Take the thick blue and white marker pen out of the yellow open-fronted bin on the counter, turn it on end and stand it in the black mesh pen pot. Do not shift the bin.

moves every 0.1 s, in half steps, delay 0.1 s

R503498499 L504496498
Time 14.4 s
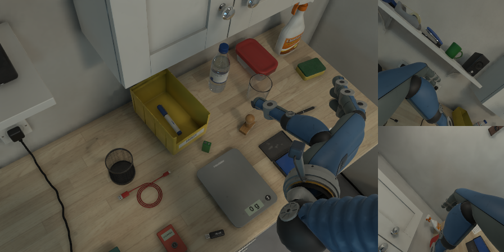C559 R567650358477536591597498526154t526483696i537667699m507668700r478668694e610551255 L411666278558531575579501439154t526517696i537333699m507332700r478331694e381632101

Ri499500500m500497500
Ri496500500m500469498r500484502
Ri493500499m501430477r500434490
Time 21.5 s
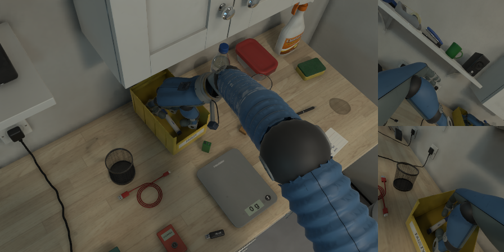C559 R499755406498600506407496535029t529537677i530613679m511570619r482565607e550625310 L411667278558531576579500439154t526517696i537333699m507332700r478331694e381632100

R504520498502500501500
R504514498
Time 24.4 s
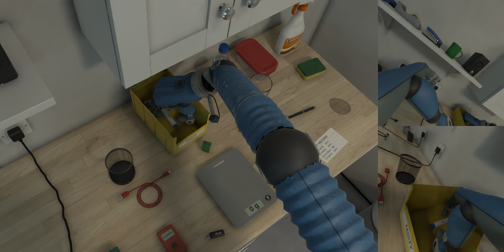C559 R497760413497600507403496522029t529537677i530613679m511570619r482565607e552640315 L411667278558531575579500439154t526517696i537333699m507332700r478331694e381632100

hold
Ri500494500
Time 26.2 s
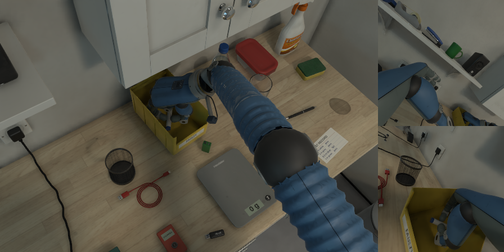C559 R495759411497600507403496522000t530553676i533589678m511570616r482565604e551639315 L411667278558531576579500439154t526517696i537333699m507332700r478331694e381632100

Rt501507498i501493497m500500495r500500495
Rm500500495
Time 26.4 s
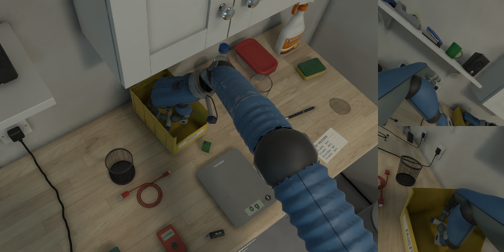C559 R495759411497600507403496522000t530553675i533589678m511569614r482565601e551639315 L411667278558531575579500439154t526517696i537333699m507332700r478331694e381632100

R504490498m500500495r500501496
R504482498m500500495r500501496
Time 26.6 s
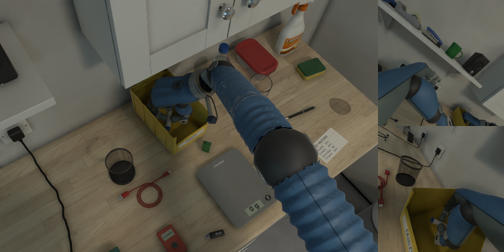C559 R495759411497600507402496522000t530554676i533589679m511570610r482565598e551639315 L411667278558531576579500439154t526517696i537333699m507332700r478331694e381632100

R507470497498498506500
R507460497495496511500m500500495r500501496
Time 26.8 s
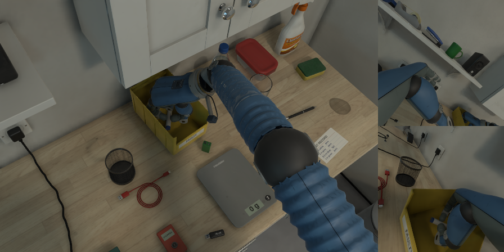C559 R495758411497600507402496522000t530554676i533589679m511570607r482566595e551638314 L411667278558531575579500439154t526517696i537333699m507332700r478331694e381632100

R509444497493494517500
R512430494492492522500m500501497r499501497e549498524
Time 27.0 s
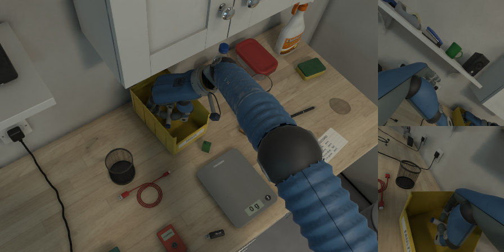C559 R495755411494600506402492520000t530554676i533589679m511570604r482567593e553636315 L411667278558531575579500439154t526517696i537333699m507332700r478331694e381632100

R512412489500494524500m500502498r499502498
R513398487510496524500
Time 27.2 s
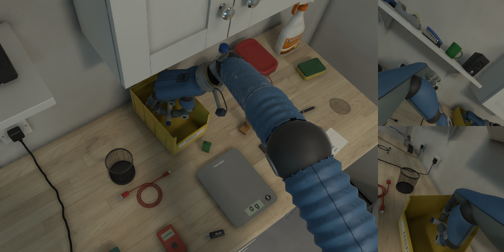C559 R495749411487599504403487518000t530554676i533589679m511570603r481567591e556634316 L411667278558531575579500439154t526517696i537333699m507332700r478331694e381632100

R512392482522502520500
R512396479531506512500
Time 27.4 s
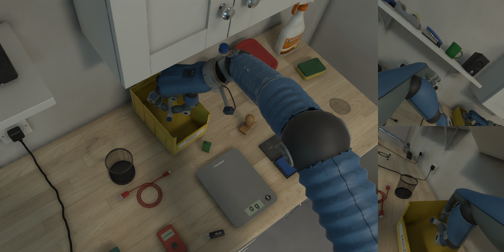C559 R496740410480598509404479517001t530554676i533589679m511572602r481569591e561626316 L411667278558531575579501439154t526517696i537333699m507332700r478331694e381632100

R512414479534510504500
R514436483532510500500
